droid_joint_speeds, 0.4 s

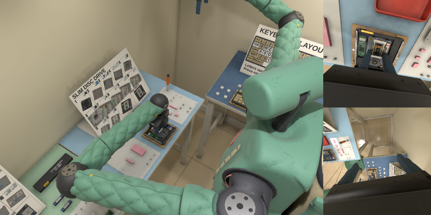R joints -27 87 54 105 94 -116 14, 543 -718 1225, 0 0 -100, 0 -100 0, 110. L joints 79 13 -100 115 -106 83 -84, 523 -167 832, 0 0 -100, -13 -99 0, 32. Torso joints 672. Camera 174 535 1978, 27 -57 -78, -90 -44 0

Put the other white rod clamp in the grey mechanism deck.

[0.00, 0.00, 0.00, 0.00, 0.00, 0.00, 0.00, 0.00, 0.00, 0.00, 0.00, 0.00, -0.01, 0.00, 0.00, 0.75, 0.000]
